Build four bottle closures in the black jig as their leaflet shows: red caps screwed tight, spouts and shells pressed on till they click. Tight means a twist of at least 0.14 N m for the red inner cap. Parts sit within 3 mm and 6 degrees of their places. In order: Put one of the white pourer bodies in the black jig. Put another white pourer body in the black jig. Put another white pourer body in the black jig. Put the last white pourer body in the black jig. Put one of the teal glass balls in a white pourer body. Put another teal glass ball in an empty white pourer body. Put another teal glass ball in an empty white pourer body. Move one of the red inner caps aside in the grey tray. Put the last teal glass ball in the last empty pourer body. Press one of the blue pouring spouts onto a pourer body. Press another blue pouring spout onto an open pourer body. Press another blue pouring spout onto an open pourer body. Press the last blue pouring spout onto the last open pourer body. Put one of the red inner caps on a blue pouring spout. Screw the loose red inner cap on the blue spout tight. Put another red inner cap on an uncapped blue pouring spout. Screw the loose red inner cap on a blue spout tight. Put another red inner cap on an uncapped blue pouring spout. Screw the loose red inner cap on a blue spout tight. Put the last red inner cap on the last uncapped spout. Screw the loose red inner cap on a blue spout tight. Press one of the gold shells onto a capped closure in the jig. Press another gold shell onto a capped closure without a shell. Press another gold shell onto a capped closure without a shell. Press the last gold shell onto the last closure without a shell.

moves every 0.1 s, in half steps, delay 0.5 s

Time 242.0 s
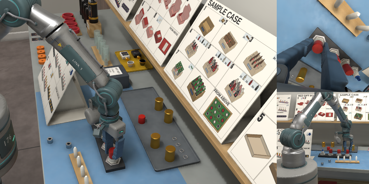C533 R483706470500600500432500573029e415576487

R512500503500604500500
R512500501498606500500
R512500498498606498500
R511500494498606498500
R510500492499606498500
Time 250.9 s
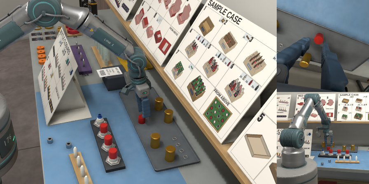C533 R513706535513599505465500594038e426589519

hold
R498498499501500498462
hold
hold
hold
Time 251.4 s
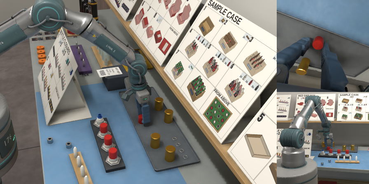C533 R513713534512599505465500594038e429593520

hold
hold
hold
hold
R495482496500506500500
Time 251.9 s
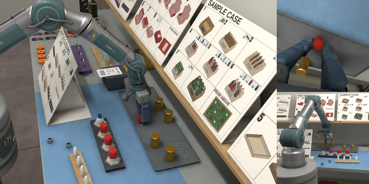C533 R513713534513599505465500594029e428592519

R489468494500512500500
R477460492500524500500
R466462487500538500500
R457466482500550500500
R451470481500558502500
R449474480498560502500
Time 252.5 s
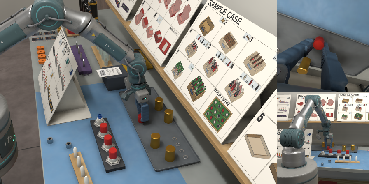C533 R513711534513599505468500595029e428592519

R449474479498560500500
R449474479500562500500
R448474480500562500500
R447476479498562501500
R447476480498560501500
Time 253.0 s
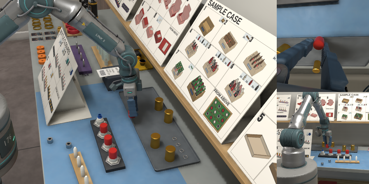C533 R503702531514599500509499600029e421581519

R448476480498560501500
R449474480500560500500
R450476483500560500500
R451478482499556502500
R458486484499548502500
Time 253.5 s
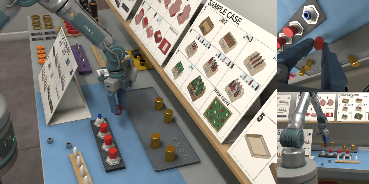C533 R490697525512599492560499580029e412571518

R467496486500538500500
R476510491500526500500
R485520495499516502500
R492522498
R496518499500502500500
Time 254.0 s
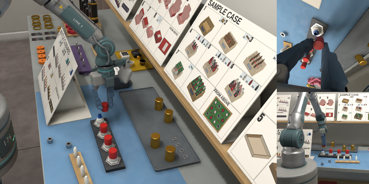C533 R477691521506599487592500539029e404564517

hold
hold
hold
hold
hold
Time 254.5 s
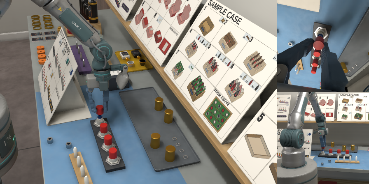C533 R473695519503599486598500522029e404564517

hold
R498502502
R497506503
R497510503
R497514503
R498514502
R500512500
hold
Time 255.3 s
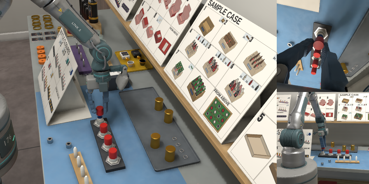C533 R473696519503599487598500522029e405565517

hold
hold
hold
R496504499
R496510499
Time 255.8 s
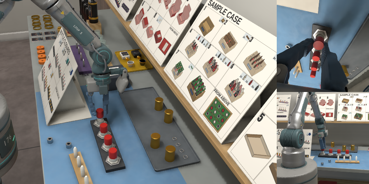C533 R473700520503599487598500522029e407567518

R496514499
R498512500
R498508500
hold
hold
R497502497500516500500
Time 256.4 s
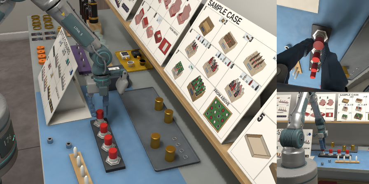C533 R473702520503599487598500522029e408567518

R495502495500534500500
R494502491500554500500
R491502491498570500500
R488502490498578498500
R487502492498578498500
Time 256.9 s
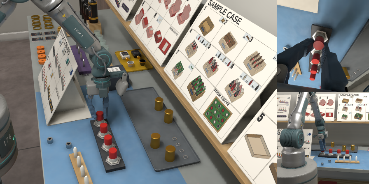C533 R473703520503599487598500522029e409568518

R486502494498578501500
R487502495498578501500
R483502496498580501500
R485502497498576501500
R487502499499564501500
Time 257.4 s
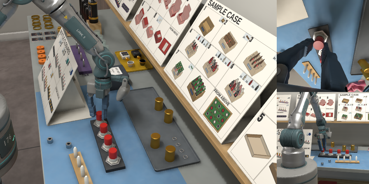C533 R471703519497599487596500473029e410569517

R490502500499546502500
R493502501500526500500
hold
hold
hold
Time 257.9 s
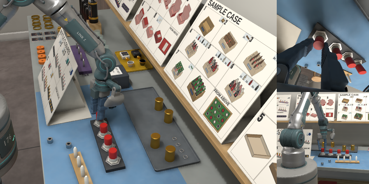C533 R469703518489599492556500417029e411570515

R498498499500500500500
hold
hold
hold
hold
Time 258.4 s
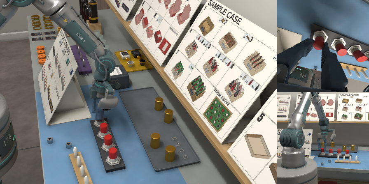C533 R468703518488599495537500407029e411570514

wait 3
R498498499500500500514
R498498499500500500509
hold
hold
R498498499500496500500
R501500498501480496500
R506502500503460493500
R512502503508438488500
R516502505511420488500
R515502507512412491500
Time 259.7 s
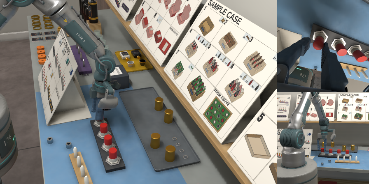C533 R468703518488599495537500407038e411570514

R513502510509412495500
R510500515505412497500
R506500517502410499500
R501500518502410499500
R498500516502416500500
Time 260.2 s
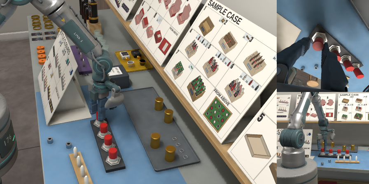C533 R470704518496600496572500431038e410569513

R495500512502432500500
R496498509500450500500
R496498505500474500500
hold
hold
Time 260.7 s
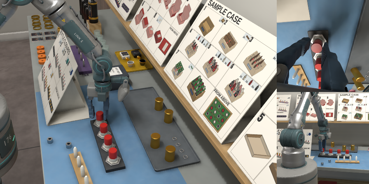C533 R473705522500600499600500505038e410569515

hold
hold
hold
hold
R497496497
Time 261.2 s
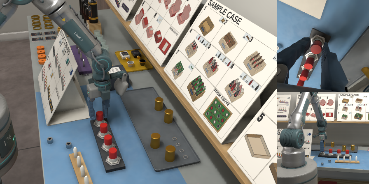C533 R472705524501600499591500542038e410569516

R495494496500500500462
hold
R496496498
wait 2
R499498497500506500500
R499500497500514500500
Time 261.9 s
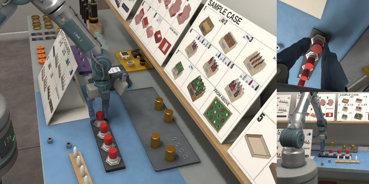C533 R472705524501600499591500542031e410569515

R500500496500530500500
R500500494500550500500
R499500489498578499500
R497500487498600500500
R495500486498610498500
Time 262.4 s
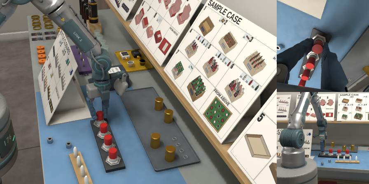C533 R472705523500600499592500539029e410569515

R492500485500612500500
R489500487498614501500
R487500489498610501500
R487500493497590500500
R488500496499564502500
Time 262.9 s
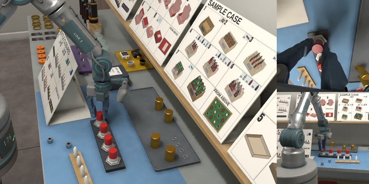C533 R472705521500600499597500476029e410569514

R492500498499534502500
R494500500500512500500
R496500501500502500500
hold
R496500499499498502515
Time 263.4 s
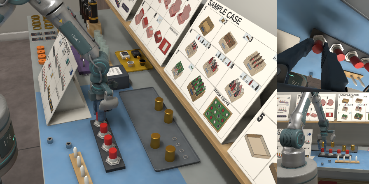C533 R470705518500600499540499408029e409568513

R496500499500498500509
hold
hold
R500496500500496500500
R502498501500476500500
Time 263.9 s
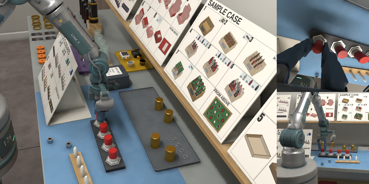C533 R470705518500600499530500405029e409568513

R506498502502452501500
R509498506502420501500
R510498507502396501500
R509498512502386501500
R508498515503384500500
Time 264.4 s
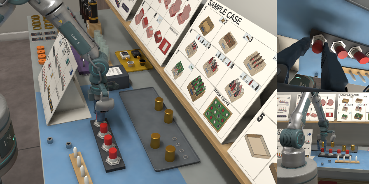C533 R470705518500600499533499406038e409568513

R503498517502384499500
R498498515502388499500
R495496512500406500500
R495496507500432500500
R496498505502464501500
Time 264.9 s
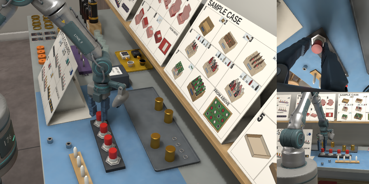C533 R473706520499600499592501460038e410569513

R497498501502488501500
hold
hold
R496496498
R495496497500500500462
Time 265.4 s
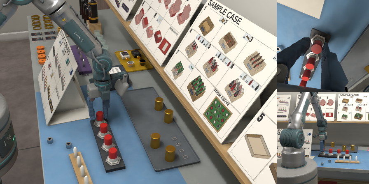C533 R472705524500600499591501540038e410569516

hold
hold
hold
hold
hold
R498498499501502498500
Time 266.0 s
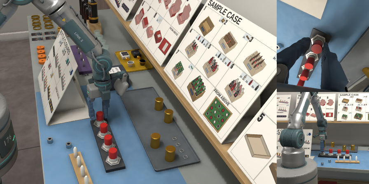C533 R472705524500600499591501542038e410569515

R498498499501506498500
R499500497500514500500
R500500496500530500500
R500500494500550500500
R499500489498578499500
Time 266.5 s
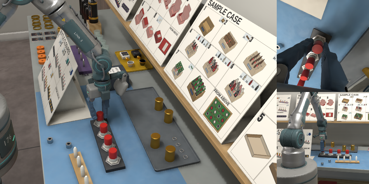C533 R472705524500600499591501542029e410569515

R497500485498602500500
R495500484498612500500
R492500485498614500500
R489500487498614501500
R487500489498610501500
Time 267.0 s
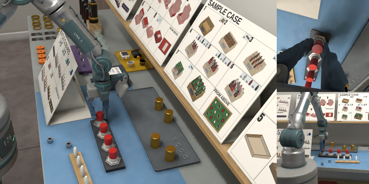C533 R472705523500600500598500522029e410569515

R485500492499590501500
R486500495499566502500
R490500497499536502500
R494500500499514502500
R494500500
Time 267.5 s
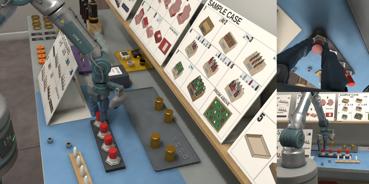C533 R472705520500600500573500431029e410569513

hold
R498498499500500500500
hold
hold
hold
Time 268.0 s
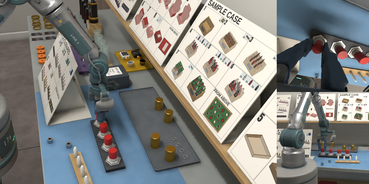C533 R470705518500600500530500405029e409568512

R498498499500500500515
R498498499500500500509
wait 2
R498498499500498500500
R500498500499480502500
R501500503499456502500
R504500506500426500500
R507498508500400500500
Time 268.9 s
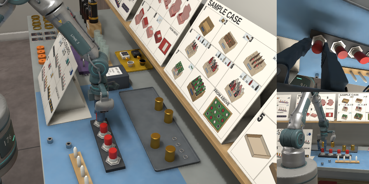C533 R470705518500600500530500404038e409568512

R509498511502386501500
R507498513501384501500
R502498515502384499500
R499498515502384499500
R496498513502402500500
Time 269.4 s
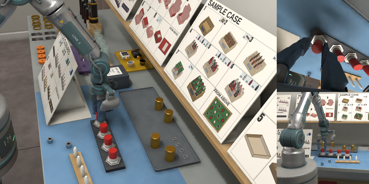C533 R471706519499600499557500418038e410569513

R495498510502426500500
R497496505502458500500
R499496502500484500500
hold
hold
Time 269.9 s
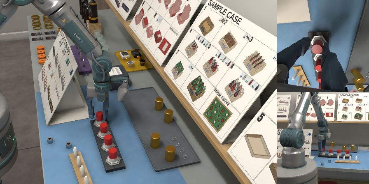C533 R472706522500600499600500508038e410569515

R496498498
R495496496500500500462
hold
hold
hold
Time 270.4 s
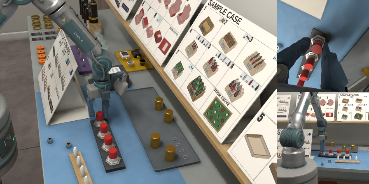C533 R472706524500600499591500542038e410569516

hold
R498498499500506500500
R499500497500514500500
R500500496500532500500
R500500494500552500500
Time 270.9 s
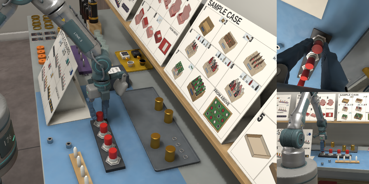C533 R472705524500600499591500542029e410569516

R499500489501578498500
R497500487498600498500
R495500486498612500500
R492500485498614500500
R489500487500614500500
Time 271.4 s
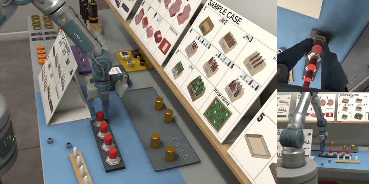C533 R472706523500600499596501527029e410569515

R486500490499608498500
R487500493497590500500
R488500496499566502500
R490500497499536502500
hold
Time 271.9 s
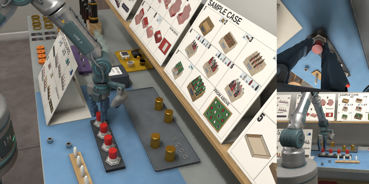C533 R472706520499600500579500439029e410569514

hold
hold
R498498499500500500500
hold
hold
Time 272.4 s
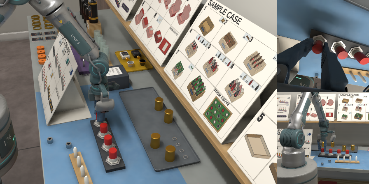C533 R470706518500600500530500405029e409568512

hold
R498498499500500500514
R498498499500500500509
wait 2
R498498499500490500500
R500498500500468500500
R503500503500440500500
R508500506500412500500
